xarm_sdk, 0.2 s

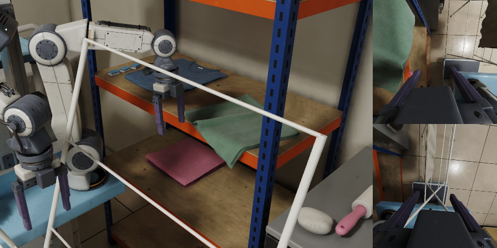R 518 -45 115, 0 0 -100, 0 -100 0, 80. L 438 393 143, 8 3 -100, 13 -99 -2, 80. Camera 1212 -302 717, -63 61 -48, 69 72 1
right.set_servo_cartesian([518.0, -45.2, 115.4, -180.0, 0.0, 0.0])
right.set_gripper_position(850)
left.set_servo_cartesian([438.0, 392.6, 143.4, -178.7, -4.9, 7.3])
left.set_gripper_position(850)

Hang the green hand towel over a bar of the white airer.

right.set_servo_cartesian([518.0, -45.2, 114.8, -180.0, 0.0, 0.0])
left.set_servo_cartesian([441.0, 406.7, 145.2, -178.3, -6.5, 9.5])
left.set_gripper_position(818)
